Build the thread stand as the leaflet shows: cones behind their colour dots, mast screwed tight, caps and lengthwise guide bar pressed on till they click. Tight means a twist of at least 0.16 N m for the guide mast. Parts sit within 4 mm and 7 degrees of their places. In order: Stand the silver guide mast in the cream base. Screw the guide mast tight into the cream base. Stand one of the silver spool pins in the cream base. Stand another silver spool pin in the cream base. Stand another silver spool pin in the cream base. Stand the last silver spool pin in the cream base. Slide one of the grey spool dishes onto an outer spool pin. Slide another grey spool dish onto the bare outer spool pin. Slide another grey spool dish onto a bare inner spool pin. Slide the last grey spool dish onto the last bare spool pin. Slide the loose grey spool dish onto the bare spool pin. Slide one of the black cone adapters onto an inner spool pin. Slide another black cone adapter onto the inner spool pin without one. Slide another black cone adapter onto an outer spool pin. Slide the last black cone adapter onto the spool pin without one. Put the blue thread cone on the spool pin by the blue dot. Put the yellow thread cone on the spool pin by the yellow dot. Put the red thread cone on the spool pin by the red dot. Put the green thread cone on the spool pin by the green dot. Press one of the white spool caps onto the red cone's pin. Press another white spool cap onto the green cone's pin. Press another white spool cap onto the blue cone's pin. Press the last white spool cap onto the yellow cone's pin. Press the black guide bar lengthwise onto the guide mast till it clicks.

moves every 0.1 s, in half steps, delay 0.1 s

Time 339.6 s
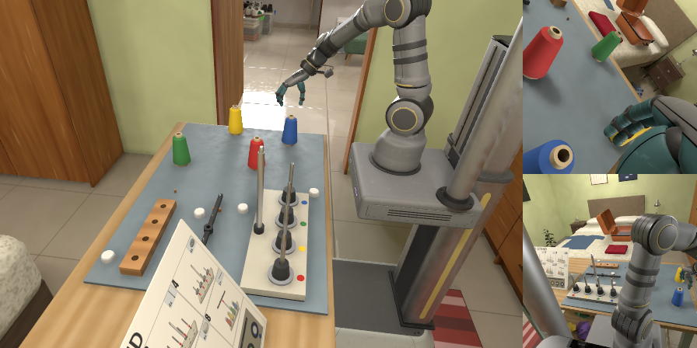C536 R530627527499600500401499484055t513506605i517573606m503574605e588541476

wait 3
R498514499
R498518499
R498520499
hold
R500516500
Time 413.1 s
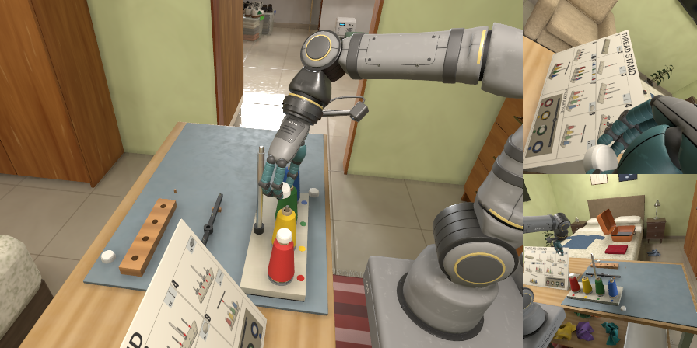C536 R513590365499600500436499423022t512523604i518557605m503558605e593539345

R516534677501530498500
R509538678501530498500
R504548675503530499500
R502572661503530499500
R501596640503528499500
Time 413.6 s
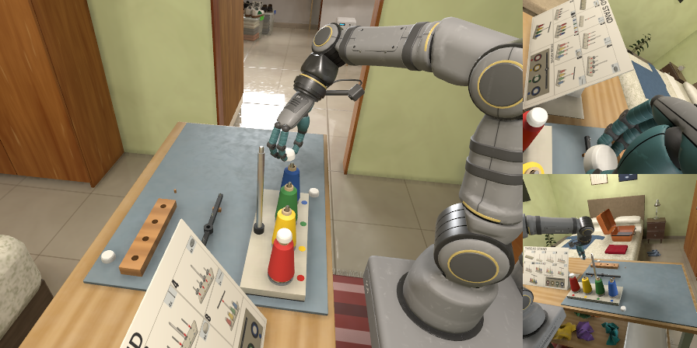C536 R517595399500600499421499438022t512523604i518557605m503558605e578539353

R500612605503526499500
R500616569503522499500
R499602539503518499500t502515496i499491498m501493498
R498584519502514501500
R498556508
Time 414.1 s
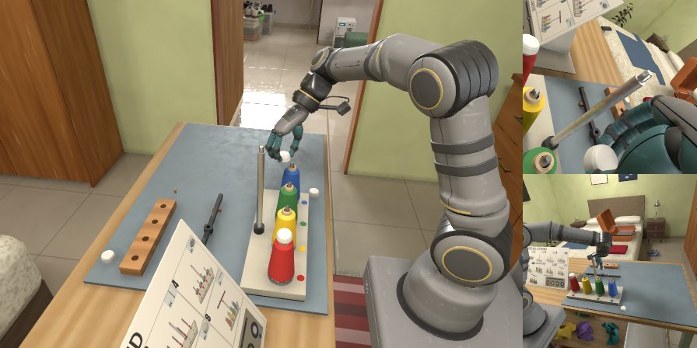C536 R517612418500600500412500452022t512523604i518557605m503558605e565545364

Rt502512497i499493498m500494498
Rt502510498i500494498
Rm500495498
hold
Rt500511497
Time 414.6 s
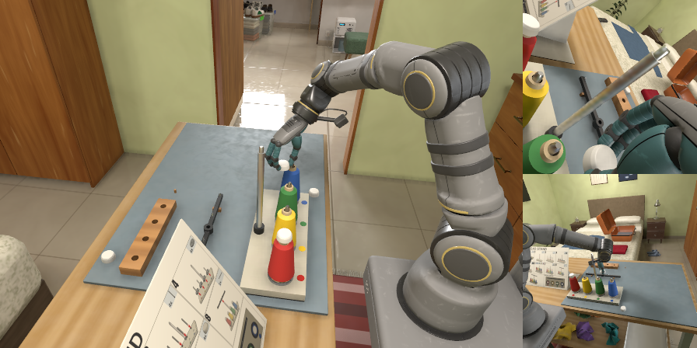C536 R517618419500600500410500455023t513522605i518556605m503557605e564546365

hold
hold
R498512499
R498514499
hold
hold
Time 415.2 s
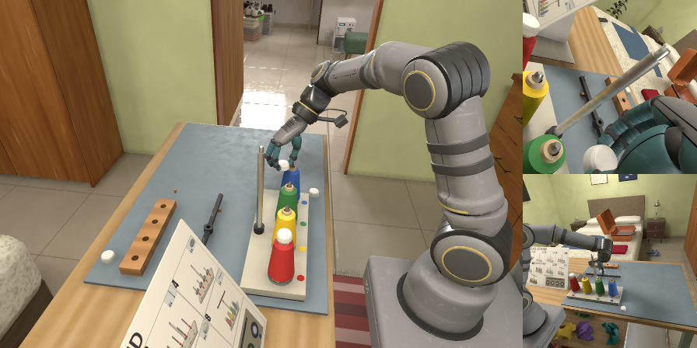C536 R517618419500600500410500455023t513522604i518556605m503557605e564546365

hold
R505514489
R511518477
R519522465
R522526460
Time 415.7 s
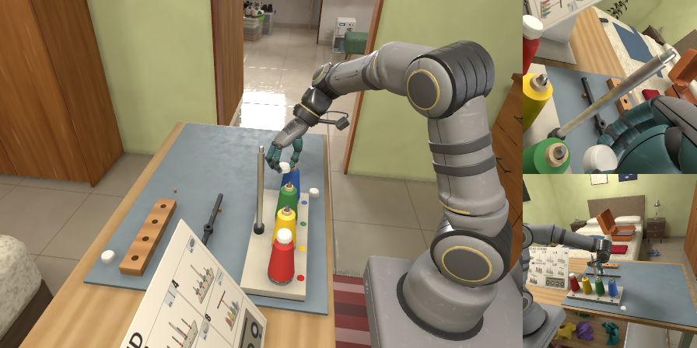C536 R518619417500600500410500455023t513522604i518556605m503557605e565545364

R519530465
R515532474
R508532484
R504532493
R501532498
